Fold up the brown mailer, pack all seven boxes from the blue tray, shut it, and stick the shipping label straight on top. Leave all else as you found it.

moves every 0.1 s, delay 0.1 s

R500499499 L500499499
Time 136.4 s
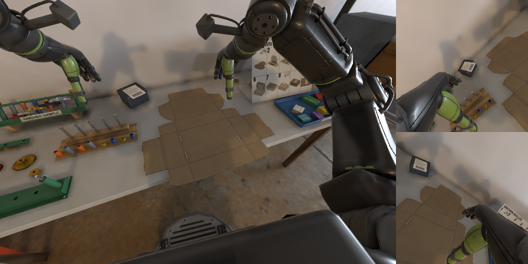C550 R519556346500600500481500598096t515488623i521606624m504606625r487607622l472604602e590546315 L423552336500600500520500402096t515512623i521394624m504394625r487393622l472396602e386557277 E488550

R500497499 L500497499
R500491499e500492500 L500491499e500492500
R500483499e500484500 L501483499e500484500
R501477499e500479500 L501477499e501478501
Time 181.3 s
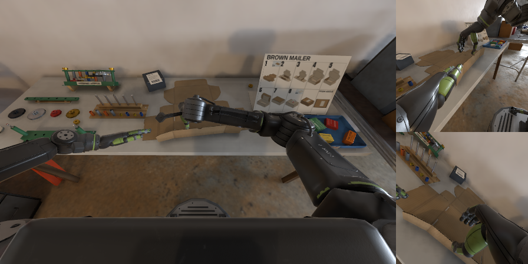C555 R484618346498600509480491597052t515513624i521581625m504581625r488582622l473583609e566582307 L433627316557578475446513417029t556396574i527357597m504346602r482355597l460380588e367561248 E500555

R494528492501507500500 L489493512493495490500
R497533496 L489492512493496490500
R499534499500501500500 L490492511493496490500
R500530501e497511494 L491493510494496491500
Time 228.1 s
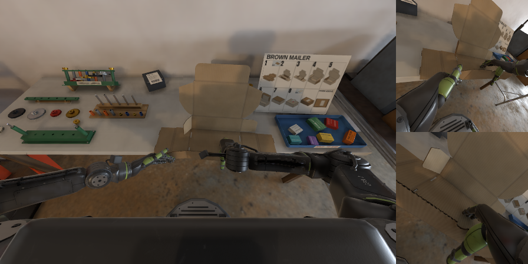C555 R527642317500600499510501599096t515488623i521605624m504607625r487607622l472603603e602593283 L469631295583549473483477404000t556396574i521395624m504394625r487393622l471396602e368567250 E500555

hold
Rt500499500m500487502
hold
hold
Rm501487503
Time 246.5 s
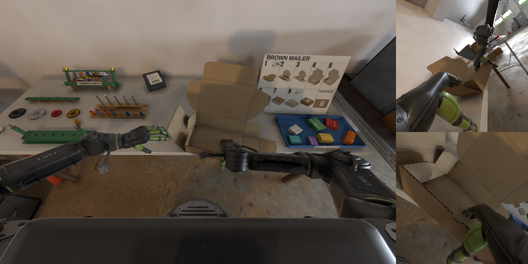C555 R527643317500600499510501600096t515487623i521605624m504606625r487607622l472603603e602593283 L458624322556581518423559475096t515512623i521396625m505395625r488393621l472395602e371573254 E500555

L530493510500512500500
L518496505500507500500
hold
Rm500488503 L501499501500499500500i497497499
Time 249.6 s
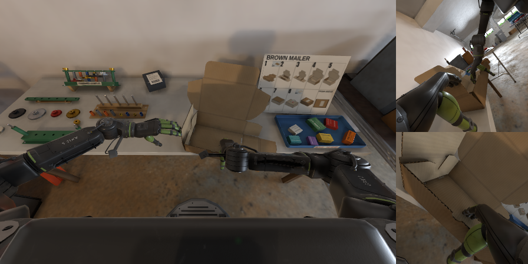C555 R527643317500600499510501600096t515487623i521605624m504607625r487607622l472603603e602593283 L469620326560579508421561490096t515512623i520395624m505396626r488393621l472395602e377579266 E500555

Li497510503m500494499
Li498508502
Li502495499m500497500
Li503490498m500498500
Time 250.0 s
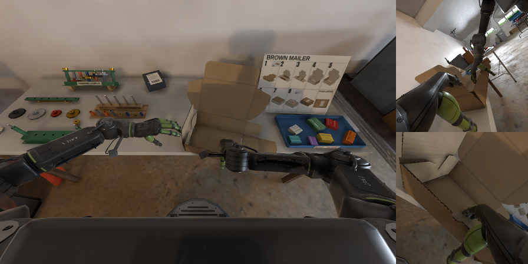C555 R527643317500600499510501600096t515487623i521605624m504606625r487607622l472603603e602593282 L469620326560580508421561489096t515512623i518406627m505391625r488393621l472395602e377579265 E500555

Li503490498m500499500
Lm499500500
Lm499502500
Li501498499m500503500
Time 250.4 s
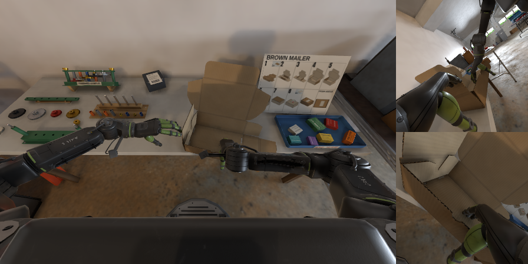C555 R527643317500600499510501600096t515487623i521605624m504606625r487607622l472603603e602593282 L469620326560580509421560489096t515512623i521396625m504392625r488393621l472395602e377579265 E500555

Li501497499
hold
Li500496498
hold
Li500497499
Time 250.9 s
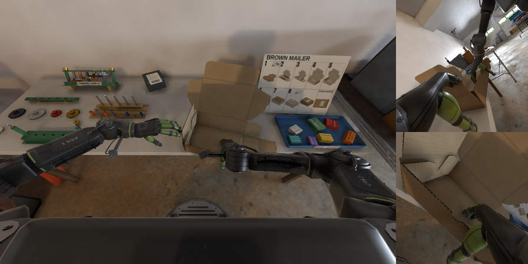C555 R527643317500600499510501600096t515487623i521605624m504606625r487607622l472603603e602593282 L469621326560580508421560489096t515512623i521396625m504393625r488393621l472395602e377579265 E500555

hold
Li500495498
hold
hold
hold
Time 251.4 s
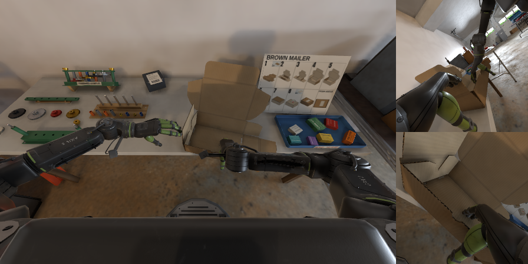C555 R527643317500600499510501600096t515487623i521605624m504606625r487607622l472603603e602593282 L469620326560580509421560489096t515512623i521395624m504393625r488393621l472395602e377579265 E500555

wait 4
Rm500488503 Li500498499
hold
hold
L485501503500500501500
L469504506499499502500i500496498
L464509508499499504500
L467513509499501505500i500495498
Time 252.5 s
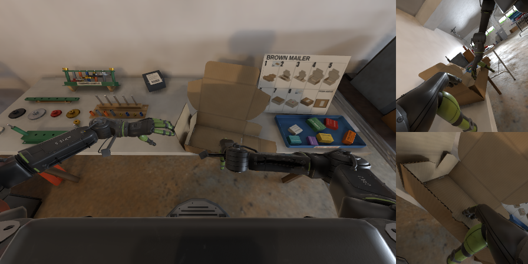C555 R527643317500600499510501600096t515487623i521605624m504607625r487607622l472603603e602593283 L458623328557581509420558488096t515512623i521396625m504393625r488393621l472395602e375577263 E500555

L471517509499502505500i500496498
L476518509500504505500i500498499
Rm501487502 L482517511500507505500
L487514515499509505500i500498499
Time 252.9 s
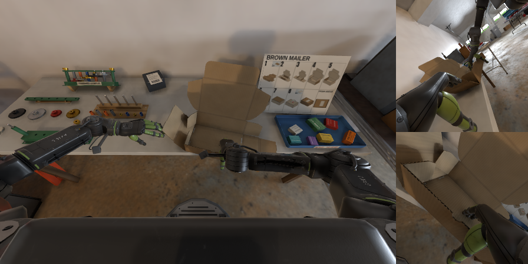C555 R527643317500600499510501600096t515487623i521605624m504607625r487607622l472603603e602593283 L446630332552585505415552493096t515512623i521397625m504393625r488393621l472395602e377578266 E500555

L493509522500512504500
L499504529500514503500
L504500533500516502500
L507497533500516501500
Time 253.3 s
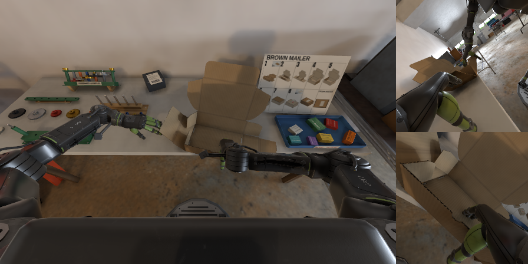C555 R527643317500600499510501600096t515487623i521605624m504606625r487607622l472603603e602593282 L445633343549587494414549511096t515512623i520398625m504393625r488393621l472395602e389582283 E500555

L509495526500513500500
L510492517500510499500
Rm500489503 L516485505499505498500
L523479496499501497500
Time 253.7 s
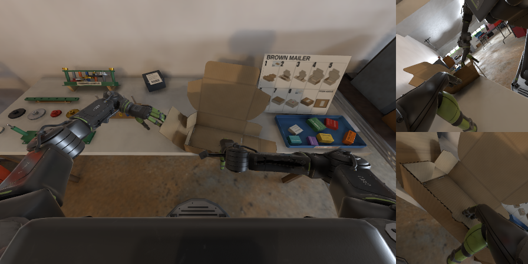C555 R527643317500600499510501600096t515487623i521605624m504606625r487607622l472603603e601593282 L450630351550586486418552523096t515512623i520398625m504393625r488393621l472395602e403581296 E500555

L526479492499500496500
L528482492499500496500
L530485493499500496500
L530487492499500497500m499500500
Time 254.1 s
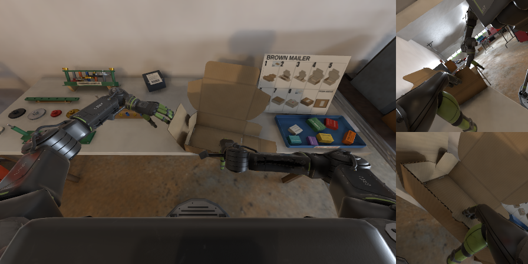C555 R527643317500600499510501600096t515487623i521605624m504606625r487607622l472603603e602593282 L461622348554583484420556523096t515512623i520398625m504394625r488393621l472395602e400581294 E500555

L530490492499500497500
Rm500489502 L529494492
L529498492
L527500492500500499500
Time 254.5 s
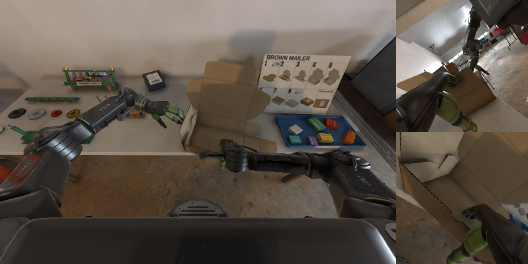C555 R527643317500600499510501600096t515487623i521605624m504606625r487607622l472603603e602593282 L474619344556581484422558522096t515512623i520398625m504394625r488393621l472395602e401583294 E500555

L523503493
L519504494m500498500
L512503496
Lm501496500
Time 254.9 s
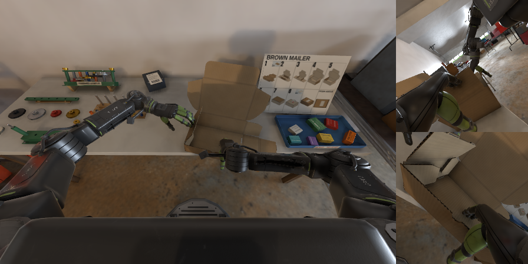C555 R527643317500600499510501600096t515487623i521605624m504606625r487607622l472603603e602593282 L482621342557581484423559522096t515512623i520398625m503396625r488393621l472395602e403585294 E500555

Lm501495500
Lm501495500
Lm501495500
hold
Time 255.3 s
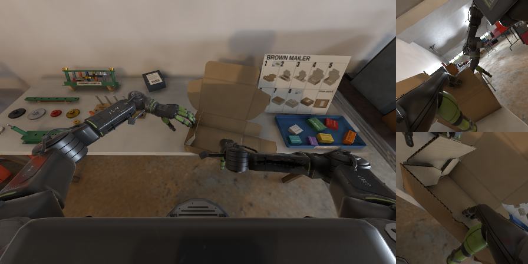C555 R527643317500600499510501600096t515487623i521605624m504606625r487607622l472603603e602593282 L482621342557580484423559522096t515512623i520398625m504394626r488393621l472395602e403585294 E500555

hold
Lm500496499
Rm501490502 L501500499
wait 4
Lm500497499
hold
hold
hold
Rt500501500m500490503
hold
Lm500498500
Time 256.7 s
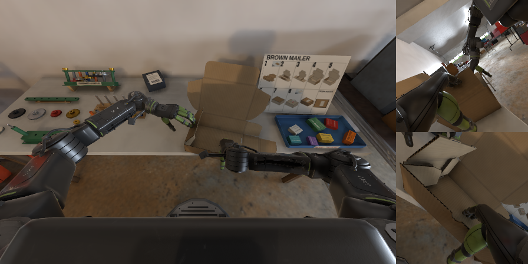C555 R527643317500600499510501600096t515488623i521605624m504606625r487607622l472603603e602593282 L482621342557580484423559522096t515512623i520398625m504393625r488393621l472395602e403585294 E500555

Rt500499500
hold
Rm500490502
Lm500499500
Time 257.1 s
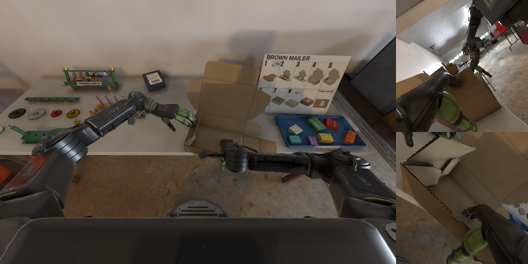C555 R527643317500600499510501600096t515487623i521605624m504606625r487607622l472603603e602593282 L482621342557580484423559522096t515512623i520398625m504393625r488393621l472395602e403585294 E500555

hold
hold
hold
hold
Rt500501500
Lm499500501
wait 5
Lm500500499
hold
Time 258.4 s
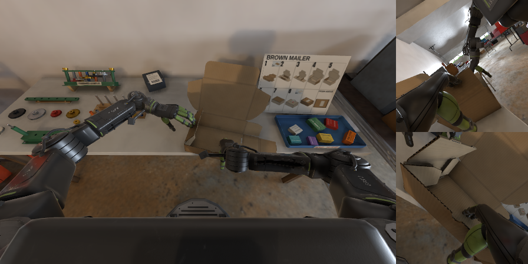C555 R527643317500600499510501600096t515488623i521605624m504606625r487607622l472603603e602593282 L482621342557580484423560522096t515512623i520398625m504393626r488393621l472395602e403585294 E500555

hold
hold
hold
Lm500501501
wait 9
Lm500501500
hold
hold
hold
hold
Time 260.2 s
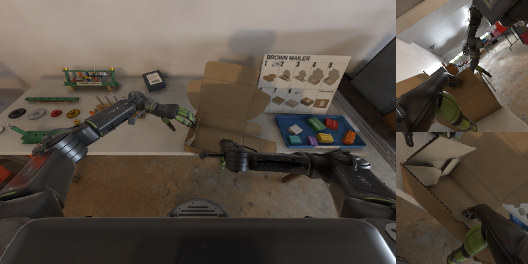C555 R527643317500600499510501600096t515488623i521605624m504606625r487607622l472603603e602593282 L482621342557580484423560522096t515512623i520397625m504393625r488393621l472395602e403585294 E500555

hold
L500501499500499501500m500502501
L499502499
L500503499
L503504499501500501500
L506506498501500502500
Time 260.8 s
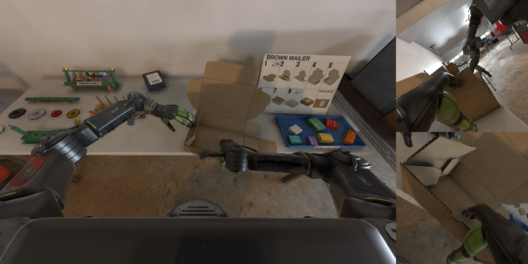C555 R527643317500600499510501600096t515488623i521605624m504606625r487607622l472603603e602593282 L481622342557581484422559521096t515512623i520397625m504394625r488393621l472395602e402586294 E500555

L507507497
L507508497500500502500
L507508498500500503500
L507508498501500504500m501503500
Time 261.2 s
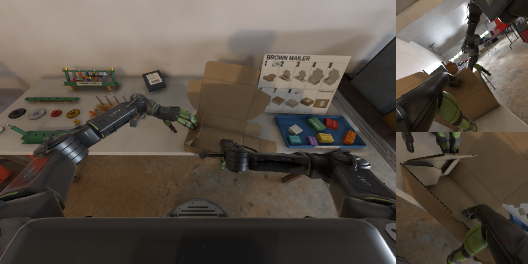C555 R527643317500600499510501600096t515488623i521605624m504606625r487607622l472603603e602593282 L484624341556582485421558522096t515512623i520397625m504392625r488393621l472395602e404586294 E500555

L506508498
Rm500490503 L504508498501500503500
L503509498501500504500i501497499m500505501
L502508499i501497499
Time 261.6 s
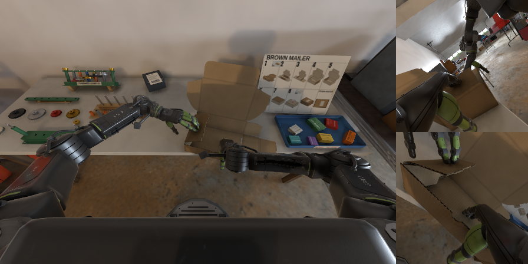C555 R527643317500600499510501600096t515488623i521605624m504607625r487607622l472603603e602593282 L485627341553584486419555522096t515512623i520396625m504391624r488393621l472395602e404587294 E500555

L502508499500501503500
L501507499i501498499m500507501
Lm500507502
Lm500508502
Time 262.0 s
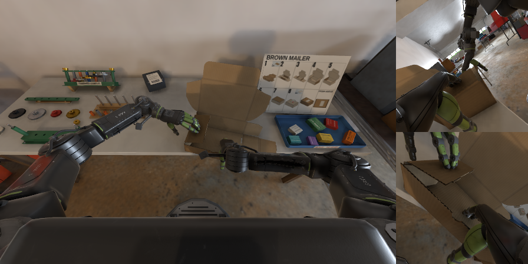C555 R527643317500600499510501600096t515488623i521605624m504607626r487607622l472603603e601593282 L486629341552585486419553523096t515512623i521395624m504391624r488393621l472395602e405587295 E500555

Rm500489502 Li501498499
Lm501509502
Li501497499
Lm500509502
Lm500510502
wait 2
Lm500511501
hold
Lm500512501
Lm501512502
